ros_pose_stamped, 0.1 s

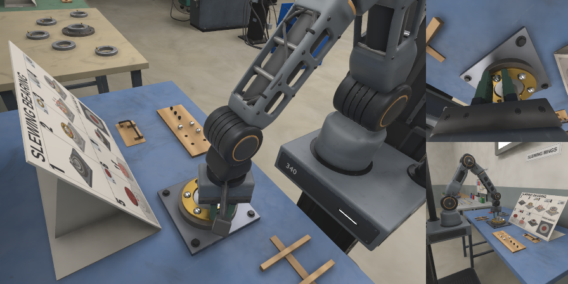R 437 -19 54, 0 0 -100, 88 -48 0, 20. Base. Camera 652 214 482, -47 -61 -63, -83 55 8
pose: {position: {x: 0.4367, y: -0.0187, z: 0.0535}, orientation: {x: -0.859, y: -0.512, z: 0.000, w: 0.001}}
gripper: {position: 0.0195}
base: {forward: 0.0000, left: 0.0000, turn_left: 0.000}

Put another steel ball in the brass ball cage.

pose: {position: {x: 0.4349, y: -0.0199, z: 0.0724}, orientation: {x: -0.861, y: -0.508, z: 0.000, w: 0.001}}
gripper: {position: 0.0245}
base: {forward: -0.0001, left: 0.0000, turn_left: 0.000}
